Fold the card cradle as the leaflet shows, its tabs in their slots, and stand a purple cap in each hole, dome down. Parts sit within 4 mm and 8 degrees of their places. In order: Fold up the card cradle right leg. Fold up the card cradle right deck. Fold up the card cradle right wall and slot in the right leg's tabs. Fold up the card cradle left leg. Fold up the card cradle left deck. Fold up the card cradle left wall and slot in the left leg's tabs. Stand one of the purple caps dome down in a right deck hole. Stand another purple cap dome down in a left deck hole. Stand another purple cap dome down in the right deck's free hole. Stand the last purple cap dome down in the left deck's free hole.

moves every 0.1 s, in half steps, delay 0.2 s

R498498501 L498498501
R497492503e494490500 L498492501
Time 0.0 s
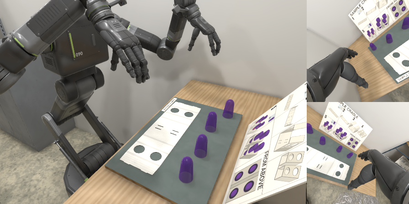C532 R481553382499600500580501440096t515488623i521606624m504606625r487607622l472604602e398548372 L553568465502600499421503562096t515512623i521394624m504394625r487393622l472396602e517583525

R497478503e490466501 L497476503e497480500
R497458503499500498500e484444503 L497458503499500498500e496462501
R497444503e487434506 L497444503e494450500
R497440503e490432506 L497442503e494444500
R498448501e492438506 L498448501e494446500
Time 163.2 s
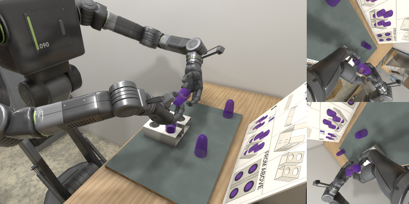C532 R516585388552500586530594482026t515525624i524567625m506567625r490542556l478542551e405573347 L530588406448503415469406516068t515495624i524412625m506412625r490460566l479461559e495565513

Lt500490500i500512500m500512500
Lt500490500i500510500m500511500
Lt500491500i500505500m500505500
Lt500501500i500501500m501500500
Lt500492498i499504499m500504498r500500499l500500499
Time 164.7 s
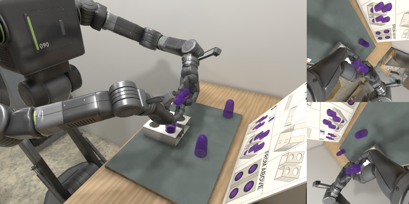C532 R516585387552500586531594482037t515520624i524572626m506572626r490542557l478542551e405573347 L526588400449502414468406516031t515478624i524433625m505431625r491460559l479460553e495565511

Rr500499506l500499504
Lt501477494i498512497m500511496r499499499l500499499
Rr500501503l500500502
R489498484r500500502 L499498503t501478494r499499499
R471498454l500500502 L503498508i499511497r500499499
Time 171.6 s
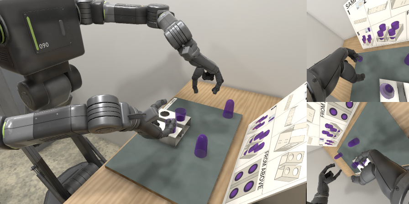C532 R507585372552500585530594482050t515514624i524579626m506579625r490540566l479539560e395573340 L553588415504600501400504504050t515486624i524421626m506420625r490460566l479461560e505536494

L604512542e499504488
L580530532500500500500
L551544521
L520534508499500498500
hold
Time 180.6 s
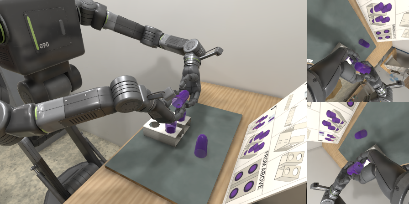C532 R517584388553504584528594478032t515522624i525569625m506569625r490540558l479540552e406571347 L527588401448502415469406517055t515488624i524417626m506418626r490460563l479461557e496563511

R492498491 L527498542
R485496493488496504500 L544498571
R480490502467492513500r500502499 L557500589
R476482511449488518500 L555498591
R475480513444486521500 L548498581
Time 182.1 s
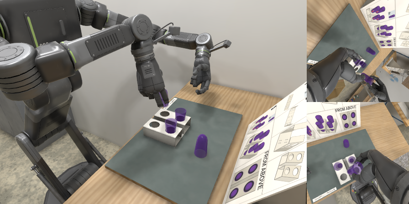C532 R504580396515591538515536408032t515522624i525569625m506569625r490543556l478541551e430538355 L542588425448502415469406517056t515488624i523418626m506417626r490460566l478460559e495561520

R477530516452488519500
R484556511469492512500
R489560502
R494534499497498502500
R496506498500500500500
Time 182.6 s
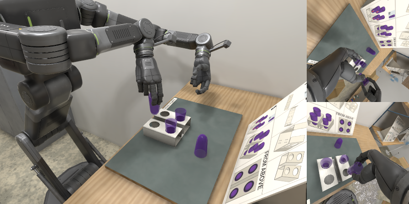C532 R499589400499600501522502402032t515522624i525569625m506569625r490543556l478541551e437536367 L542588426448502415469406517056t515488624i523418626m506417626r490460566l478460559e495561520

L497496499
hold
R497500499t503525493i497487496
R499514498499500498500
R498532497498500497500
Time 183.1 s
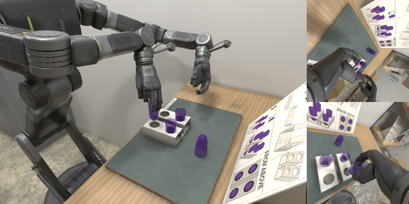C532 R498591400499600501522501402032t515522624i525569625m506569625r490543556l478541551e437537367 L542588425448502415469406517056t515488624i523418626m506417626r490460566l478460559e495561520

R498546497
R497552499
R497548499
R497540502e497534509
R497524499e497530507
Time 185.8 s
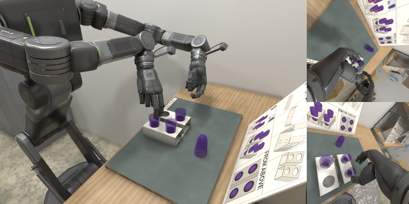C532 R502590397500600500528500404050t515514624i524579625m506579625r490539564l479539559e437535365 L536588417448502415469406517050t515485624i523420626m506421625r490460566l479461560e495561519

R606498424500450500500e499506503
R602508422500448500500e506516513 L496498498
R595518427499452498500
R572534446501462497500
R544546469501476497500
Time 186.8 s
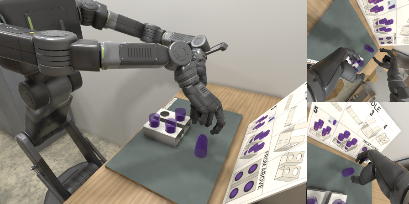C532 R535595374498600500575502434050t515514624i524579625m506579625r490540566l479539559e439538372 L536588417448502415469406517050t515485624i523420626m506421625r490460566l479461560e495561519

hold
R497528499 Lt500506500i500495500m500495500
R498558497 Lt500511500i500489500m500489500
R495570496
R495552496
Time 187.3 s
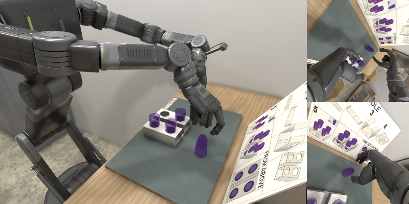C532 R535598373498600500575501434050t515514624i524579625m506579625r490540566l479539559e439541373 L536588417448502415469406517055t515488625i523418626m506418625r490460566l479461560e495561519

R494528499
R496508501 Lt500501500
hold
hold
hold
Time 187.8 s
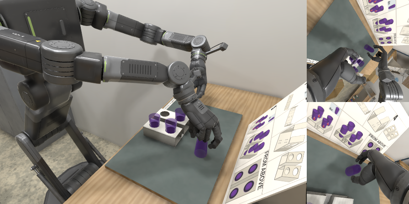C532 R535608373499600500575501434050t515514624i524579625m506579625r490540566l479539559e439545375 L536588417448502415469406517072t515497624i523410626m506410625r490460566l479461560e495561519

Rt500506500i500494500m500495500
Rt500512500i500489500m500489500
Rt500512500i500488500m500488500
Rt500510500i500495500m500490500
Rt500503500i500495500m500495500
Rt501503499i500498499m500499499
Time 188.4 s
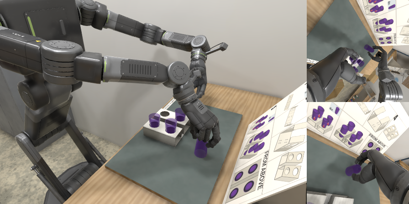C532 R535608373499600500575501434029t515524625i524568626m506569625r490540566l479539559e439545375 L536588417448502415469406517072t515497624i523410626m506410625r490460566l479461560e495561519

Rt501510497i499495499m500496498r500500498l500500498
Rt502517495i499493498m500494497r500500497
R496470498m500493497l501500497
R498422497t501516496i499490498m500491497r500500497
R496384498506502498500r500500497l501501497
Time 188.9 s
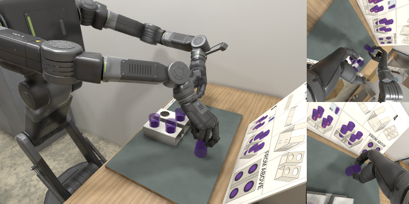C532 R535608373498600500575501434027t515526624i524567625m506568625r491540563l479539558e439544374 L536588417448502415469406517072t515497624i523410626m506410625r490460566l479461560e495561519

R489378505517508500500
R483404507532516500500r499500497l500500498
R478438510545522498500t501517496l500500498
R475470510552524498500r500501497l500500498
R474486511555526499500
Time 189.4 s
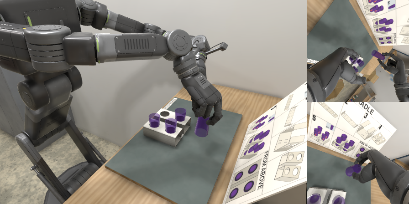C532 R534583374500599515570511429026t515525624i524566626m506567625r490540559l479540554e437532365 L536588417448502415469406517072t515497624i523410626m506410625r490460566l479461560e495561519

R473494514555526499500l500501499
R473500517555526499500
R473504517555528499500r499501499l500501499
R474506515555528499500
R475508513555526499500e464554469
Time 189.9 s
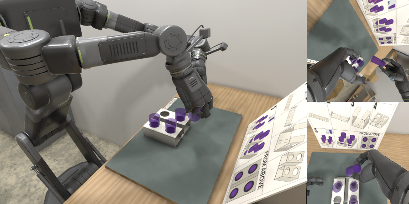C532 R528580378510581557553544428026t515525624i524566626m506567625r491541557l479541552e430538354 L536588417448502415469406517072t515497624i523410626m506410625r490460566l479461560e495561519

R473510514555526499500r500502499l500501499
R471512515555526499500 L493498493
R471512518554526497500 L486496483
R472512519554526497500 L480496475
R473510521555528499500 L477496474502500499500
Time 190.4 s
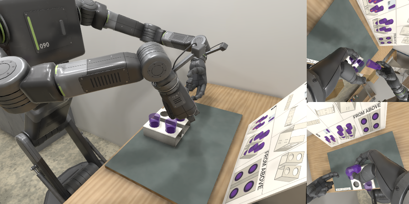C532 R523582382528547584538575446026t515525624i524566626m506567625r490543556l478542551e419552346 L536588416448502415469406517072t515497624i523410626m506410625r490460566l479461560e495561518

R473510521555528499500 L477498474
R472510522555526499500 L479498473
R476508519544520497500 L480496475
R487502509523510499500 L482494478
L489494484
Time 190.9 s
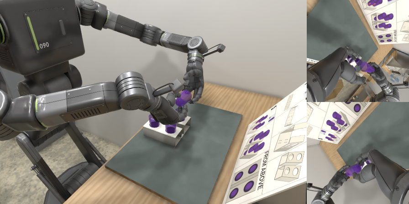C532 R517584387549505587530593478026t515525624i524566626m506567625r490543556l478542551e406568344 L531588410448503415469406516072t515497624i523410626m506410625r490460566l479461560e496562516

R499498498500500500500
L496498498
hold
hold
hold
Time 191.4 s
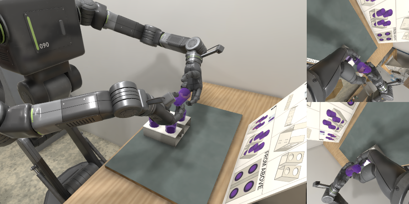C532 R516585387552500586530594482026t515525624i524566626m506567625r490543556l478542551e406569344 L529588407448503415469406516072t515497624i523410626m506410625r490460566l479461560e496562515

hold
Rt503517495 L483498475498496501500t500495500i500504500m500506500
L471500454498494501500t500489500i500510500m500511500
L473500461t500489500i500511500m500512500
L486498483500498500500t500489500i500511500m500512500
Lt500490500i500512500m500512500
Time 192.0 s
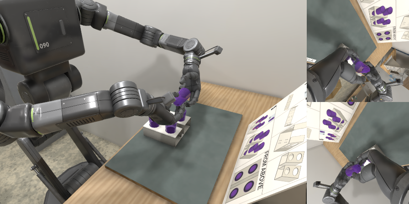C532 R516585387552500586530594482026t515526624i524566626m506567625r490543556l478542551e406569344 L526588401450502414469406516057t515490625i523416626m506418625r490460566l479461560e496564513

Lt500491500i500511500m500505500
Lt500492500i500506500m500505500
Lt500498499i500502499m500502499
Lt501488497i499506498m500507498r500500497l500500498
Rt500508498i499495499m500496499 L498498501t502478494i499511497m500511496
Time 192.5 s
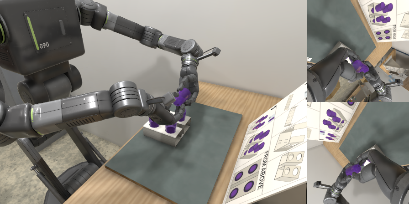C532 R516585387552500586530594482026t516526624i524566626m506567625r490543556l478542551e406569344 L525588401450502413469406516035t515480625i524430626m506430625r490460566l479461560e496564513

Rt499500500i500499500m500499500 Lt502475493i499512497m500511496r500500497l501500497
Rt500499500i500501500m500501500 L499498503t502475493i499514497m500513496r500500497
Rt500499500i500502500m500502500 Lr500500497l501499498
Rt500499500i500502500m500502500 Lr500500497l500500498
Rt500498500i500503500m500503500 Lr500500497l500500498
Rt500492500i500510500m500508500r500498504l500498503
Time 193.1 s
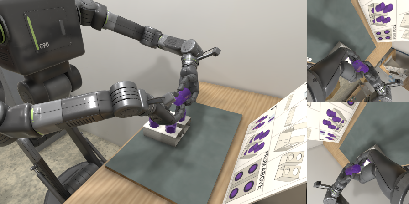C532 R516585387552500586530594482030t515523624i524568626m506569625r490543556l478542551e406569344 L526588401450502413469406516032t515478624i524431625m507431625r490460561l479460556e496564513

Rt500488500i500513500m500512500 Lt503475493r500499497l500499498
Rr500498507l501498506
Rt500495500i499505499r500500504l501500504
Rr500500504l501500502 Li498512497m499512496r499499499l500499498
Rl500500502
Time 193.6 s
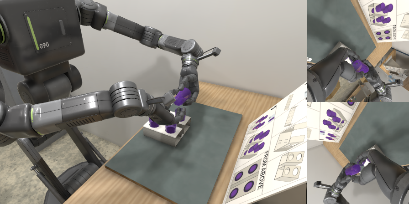C532 R516585387552500586530594482054t515512624i524581626m506581625r490541561l478540555e406569344 L526588401450502413469406516032t515478624i524431625m507431625r490459558l479459553e496564513

R487498485r500500502 L499498503
R468498457r500500502l500500502 L503498508t502476494r500499499
R450498428 L499494513509502492500
R439498411r500499501 L487488514524508479500
R437498409l500499501 L480484514535512466500t502484497i498509498m500508498r500499499
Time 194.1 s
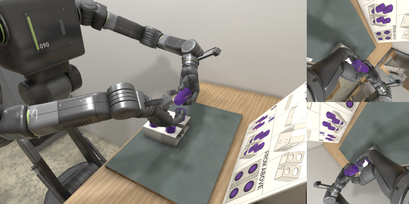C532 R513585382552500586530594482056t515511624i523582625m506582625r490541565l478540558e400569340 L526588402450502413469406515032t515478624i524431626m506432625r490458556l478459551e496563514

R446500418 L477484513540512463500t502483496m500508497
R463498443 L476484511542512462500t502484496i499508498m500507497
R482498474 L476482511542512462500t501481495i499509497m500508497e521444481
Rl501500500 L476482511542514462500
L476484511542514462500t501478494i498511497m500510497
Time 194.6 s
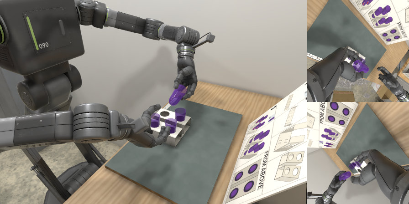C532 R501585363552500586530594482056t515511624i523582625m506582625r490540566l478539560e389568335 L522586406449543425443418492032t516479624i524431626m506432625r490457556l478459551e501550513

L474486511540514463500t501476493i498513497m500511496
R498498501 L475486510540512463500t501474493m500512496
L474486508540512463500i499514497
L473488507542512462500t502475493
L471492508542514462500e506460442
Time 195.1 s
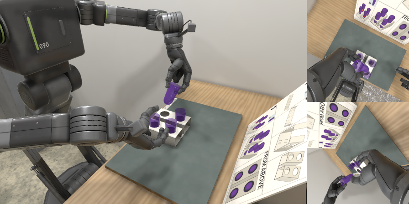C532 R501585362552500586530594482056t515511624i523582625m506582625r490540566l479539560e389568335 L517584410463580453419448475031t515478624i523431625m506432625r490457556l478459551e504540504

L472496509542512462500
L472502512540512463500t502480495i498511497m500509497
L471512510540512463500t501484496i498509497m500507497e496466430
L477530509534510469500t501485497i498508498m500507498e494470439
L486552505521508481500e494496456
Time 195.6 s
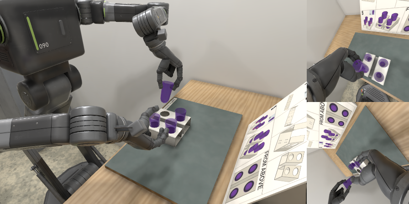C532 R501585362552500586530594482056t515511624i523582625m506582625r490540566l479539560e389568335 L512583413490599488405487473031t515478624i524431626m506432625r490457556l478459551e505531489

L493554505509504492500t502482496i499509498
L496532505
L498506504
hold
hold
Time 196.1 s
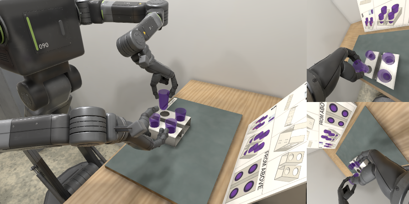C532 R501585362552500586530594482056t515511624i523582625m506582625r490540566l479539560e389568335 L510592414503600501403503477032t515479624i524431625m507432625r490457556l478459551e504532483

hold
hold
R501498502 L502498503
hold
R501498504
hold
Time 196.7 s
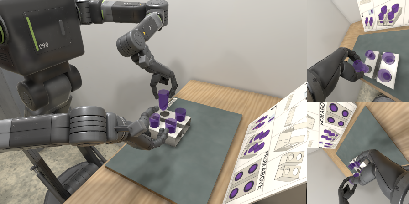C532 R501585362552500586530594482056t515511624i523582625m506582625r490540566l479539560e389568335 L510592414503600501403503477032t515479624i524431625m507432625r490457556l478459551e504532483

hold
R498498501
L499502503
L501518504502500499500
L501536504502500496500
L499552503
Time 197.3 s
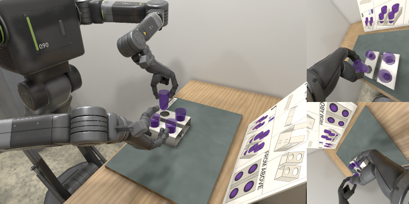C532 R501585362552500586530594482056t515511624i523582625m506582625r490540566l479539560e390568335 L510594414503600502403503477032t515479624i524431625m507432625r490457556l478459551e504533483

L498556501
L499552503
L499540503
L501524504
L499514503e498500494
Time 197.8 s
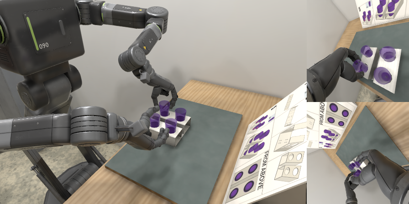C532 R501585362552500586530594482056t515511624i523582625m506582625r490540566l479539560e390568335 L510607415504600502403505477032t515479624i524431625m507432625r490457556l478459551e503540482

L499504503e499496496
hold
Lm500508497
Lt502479495i498511498m499509497
Lt502477494i498512497m499511496
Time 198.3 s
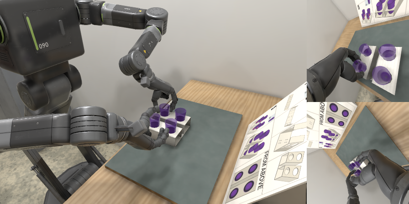C532 R501585362552500586530594482056t515511624i523582625m506582625r490540566l479539560e390568335 L510608415504600502403505477032t515478624i524431625m507432625r490457556l478459551e503540482

Lt503474493i498513497m499512496
Lt501487497i499507498m500506498
Lt500501500i501500500m501500500
Li500499500m501499500
Lt500501500i500498500m500498500
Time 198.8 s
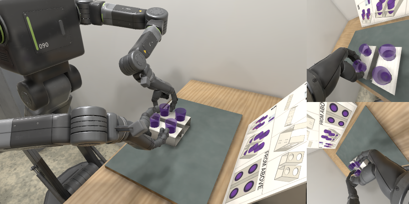C532 R501585362552500586530594482056t515511624i523582625m506582625r490540566l479539560e390568335 L511608415504600502403505477033t515479624i524431625m506432625r490457556l478459551e503540482

Lt500501500i500497500m500497500
Lt500502500i500497500m500497500
Lt500508500i500491500m500491500r500501504l500500502
Lt500506500m500491500l500501503
Lr500502507l501502506
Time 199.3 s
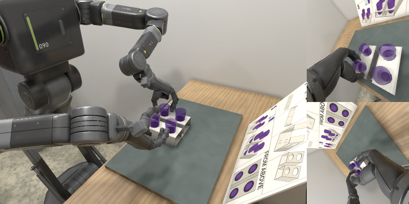C532 R501585362552500586530594482056t515511624i523582625m506582625r490540566l479539560e390568335 L511609415504600502403505477042t515483624i524425626m506426625r490457556l478459551e503540482

hold
Lr500500503l500500503
Lr500500502l500500502
L498484501r500500502l500500502
L500456500
L501428502t500499500r500500502
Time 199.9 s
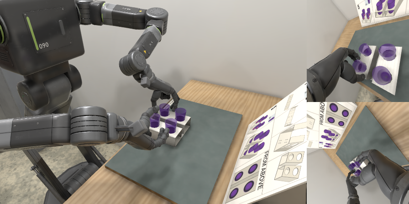C532 R501585362552500586530594482056t515511624i523582625m506582625r490540566l479539560e389568335 L510608415504600502403505477053t515487624i524420626m506420625r490459564l478460558e503540482

L502406503r500501501l500500501
L512406521e506444523
L529414546e509448555
L544434571e507462580
L552456586e503478595
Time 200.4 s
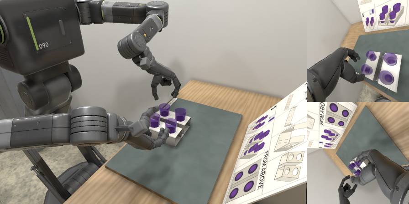C532 R501585362552499586530594482056t515511624i523582625m506582625r490540566l479539560e389568335 L512589417505600502403505477052t515487624i524420626m506420625r490460566l478461560e505529488

L551470588e499480593
L546480577
L532484553
L514490524
L502494506
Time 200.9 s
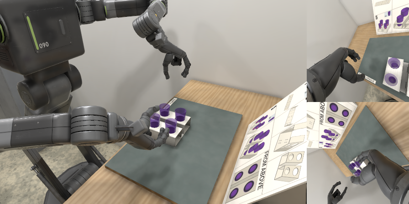C532 R501585363552500586530594482056t515511624i523582625m506582625r490540566l479539560e390568335 L525580437504600502403504477052t515487624i524420626m506420625r490460566l478461560e504525510

hold
hold
hold
hold
hold
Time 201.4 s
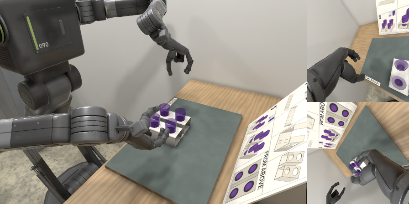C532 R501585362552500586530594482056t515511624i523582625m506582625r490540566l479539560e390568335 L526579438504600502403505477052t515487624i524420626m506420625r490460566l478461560e504524511

hold
hold
hold
hold
hold
